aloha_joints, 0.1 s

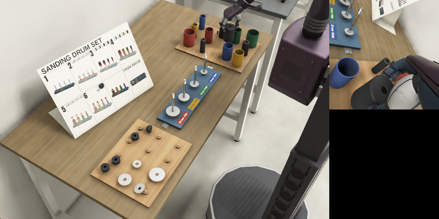R joints 99 69 -116 98 115 -41 -41, 483 -265 120, 0 0 -100, 57 82 0, 42, tips 12 11 104, 20 67 105, 5 66 105, -8 33 51, -17 33 45. Torso joints 730. Base. Camera -213 974 1107, 44 -50 -74, -75 -66 0
[1.726, 1.206, -2.025, 1.715, 2.001, -0.711, -0.709, 0.53, 0.012, 0.011, 0.104, 0.020, 0.067, 0.105, 0.005, 0.066, 0.105, -0.008, 0.033, 0.051, -0.017, 0.033, 0.045, 0.730, 0.000, 0.000, 0.000]

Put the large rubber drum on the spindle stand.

[1.855, 1.222, -1.995, 1.766, 1.985, -0.836, -0.603, 0.35, 0.013, 0.019, 0.104, 0.020, 0.063, 0.105, 0.005, 0.062, 0.105, -0.008, 0.034, 0.049, -0.017, 0.034, 0.044, 0.730, 0.000, 0.000, 0.000]
